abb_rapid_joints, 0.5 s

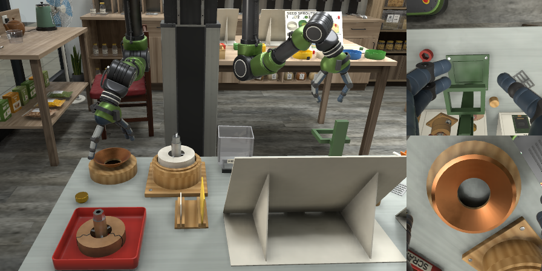R joints 1 -18 120 -24 -69 -142, 401 -268 839, 0 0 -100, -80 60 0, 126, tips 0 -83 141, 12 82 142, -12 82 142. L joints 32 -4 133 -30 -99 -143, 345 453 983, 0 0 -100, 13 99 0, 55, tips 0 37 145, 12 -35 146, -12 -36 146. Torso joints 656. Base. Camera 1419 -36 1356, -90 6 -43, 6 100 1
T_ROB_R: MoveAbsJ [1.1,-17.7,119.5,-23.7,-69.4,-142.0], vmax, fine, tool0;
T_ROB_R: g_MoveTo 126.1;
T_ROB_R: Set_thumb [0.0,-83.3,141.0];
T_ROB_R: Set_index [11.5,82.4,142.0];
T_ROB_R: Set_middle [-11.5,81.7,142.1];
T_ROB_L: MoveAbsJ [32.4,-4.1,132.9,-30.1,-99.0,-142.5], vmax, fine, tool0;
T_ROB_L: g_MoveTo 55.1;
T_ROB_L: Set_thumb [0.0,36.8,145.3];
T_ROB_L: Set_index [11.5,-35.4,146.5];
T_ROB_L: Set_middle [-11.5,-35.5,146.5];
Set_torso [656.4];
Set_base [0.0,0.0,0.0];

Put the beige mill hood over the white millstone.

T_ROB_R: MoveAbsJ [1.0,-18.2,117.3,-24.5,-66.4,-140.5], vmax, fine, tool0;
T_ROB_R: Set_thumb [0.0,-82.3,141.1];
T_ROB_R: Set_index [11.5,81.9,142.0];
T_ROB_R: Set_middle [-11.5,81.6,141.9];
T_ROB_L: g_MoveTo 55.5;
T_ROB_L: Set_thumb [0.0,37.0,145.3];
T_ROB_L: Set_index [11.5,-35.8,146.3];
T_ROB_L: Set_middle [-11.5,-35.1,146.5];
